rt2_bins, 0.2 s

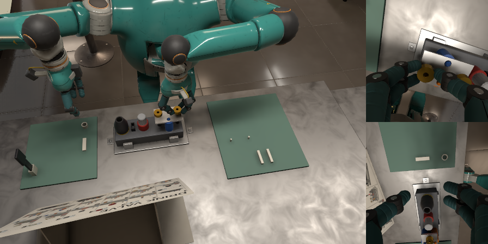R 446 -292 206, 0 1 -100, -100 1 0, 48, tips 0 -33 146, 12 32 146, -12 32 147. L 452 -12 126, 0 0 -100, 26 -96 0, 17, tips 0 18 145, 12 -16 147, -12 -17 146. Base. Camera 979 -81 821, -56 9 -82, 16 99 1

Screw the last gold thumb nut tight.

0 128 128 128 128 128 128 157 128 128 128 128 128 128 128 128 128 128 128 128 128 128 68 251 128 128 128 128 128 128 128 128 128 128 128 128
